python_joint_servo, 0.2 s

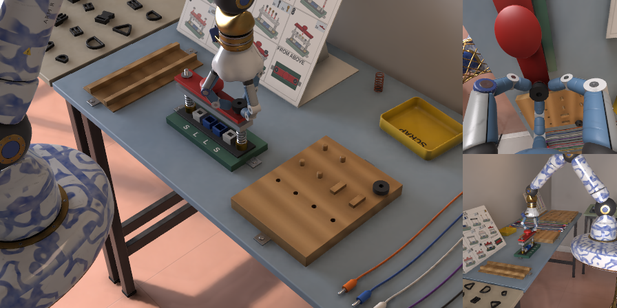R joints -1 28 -10 108 7 44 33, 501 -48 117, 1 1 -100, 70 -71 0, 31, tips 0 -23 132, 20 12 132, -21 11 132. Torso joints 534. Base. Camera -204 -871 988, 47 57 -67, 74 -67 -5
arm.servo_j([-0.025, 0.493, -0.172, 1.884, 0.130, 0.766, 0.571])
arm.gripper.move(0.031)
arm.move_thumb(0.000, -0.023, 0.132)
arm.move_index(0.020, 0.012, 0.132)
arm.move_middle(-0.021, 0.011, 0.132)
torso.move(0.534)
base.move(0.000, 0.000, 0.000)

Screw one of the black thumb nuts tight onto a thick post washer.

arm.servo_j([0.068, 0.491, -0.060, 1.880, 0.057, 0.768, 0.166])
arm.move_thumb(0.000, -0.024, 0.133)
arm.move_middle(-0.021, 0.012, 0.133)
